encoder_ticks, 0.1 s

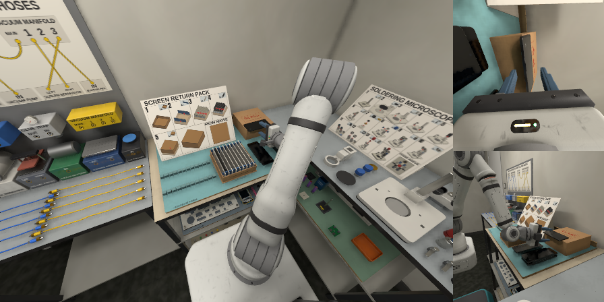R joints 51 30 128 123 64 -71, 534 -315 96, 97 0 -22, 22 0 97, 50. Torso joints 380. Base. Head -23 46. Camera -2 119 612, 64 -27 -72, -39 -92 0
2626,2392,3505,3448,2777,1236,50,380,0,0,2048,1788,2576

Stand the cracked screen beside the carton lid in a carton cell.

2629,2428,3505,3477,2857,1196,45,380,0,0,2048,1788,2576
